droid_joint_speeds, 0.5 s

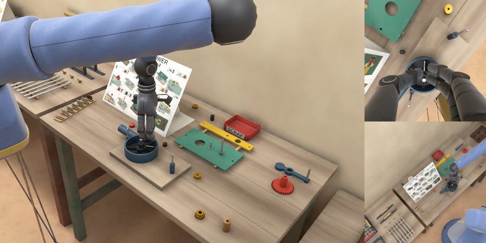R joints 108 41 -123 131 -68 -4 -44, 556 -220 117, 0 -5 -100, -77 -64 3, 9, tips 0 -17 177, 15 15 178, -15 15 178. Torso joints 759. Base. Camera -59 -1086 889, 55 62 -56, 76 -65 4

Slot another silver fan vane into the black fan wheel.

[0.09, -0.03, 0.03, 0.05, -0.02, 0.10, 0.08, 0.95, 0.000, 0.000, 0.000, 0.000, 0.000, 0.000, 0.000, 0.000, 0.000, 0.002, 0.000, 0.000, 0.000]
